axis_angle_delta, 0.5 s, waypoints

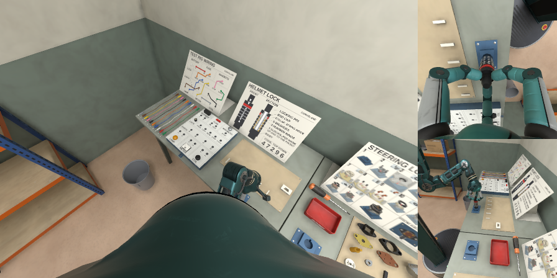R 320 -161 105, 2 1 -100, -18 98 0, 21, tips 0 -20 136, 15 8 136, -17 10 136. Base. Camera 102 -2 833, 57 -1 -82, -2 -100 0

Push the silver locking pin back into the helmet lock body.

position: 0.0 0.0 1.7; gripper: 4.5; thumb: 0.0 -1.3 0.4; index: 1.5 0.9 0.3; middle: -1.2 0.7 0.4
base: 0.0 0.0 0.0
